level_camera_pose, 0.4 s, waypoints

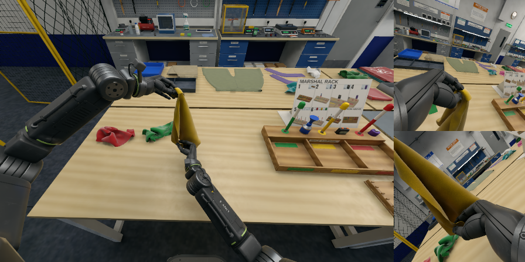R -79 493 409, -81 9 58, 59 0 81, 0, tips 13 36 104, 17 47 106, 4 47 105, -11 42 102, -23 43 92. L -71 257 440, 82 57 5, 7 -1 -100, 0, tips 10 -45 99, 20 -43 104, 3 -52 105, -11 -44 102, -23 -46 92. Base. Head 0 45. Camera 635, 0 71 71, 100 0 0
R480623352419509558559500581000t500500500i500500500m500500500r500500500l500500500 L482564360582557505507499400000t500500500i500500500m500500500r500500500l500500500 B500500500 E500500

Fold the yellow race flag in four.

R492619351417523550551498586000t499499500i500498499m500499500 L475564353576565503503500400000t507481488i496513493m501509496r500499500
